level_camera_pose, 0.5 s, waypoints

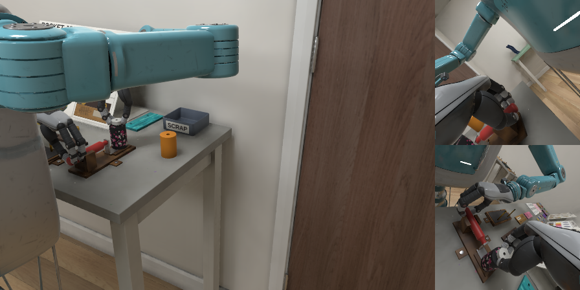R -255 385 914, 0 100 -1, -99 0 16, 19, tips 15 30 124, 23 65 125, 6 63 125. L -333 427 781, 35 92 -19, -80 40 45, 18, tips 16 -31 124, 24 -63 125, 6 -64 125. Base. Camera 1277, 1 45 89, 100 -1 0
R436596478500600499401500516019t500500500i500500500m500500500 L417607445535592481420540545018t500500500i500500500m500500500 B500500500

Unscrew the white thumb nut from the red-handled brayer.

R436596478499600501439500421004t500511497i500494498m500495498 L417607445535592481420540545003t501491498i499508497m500502499
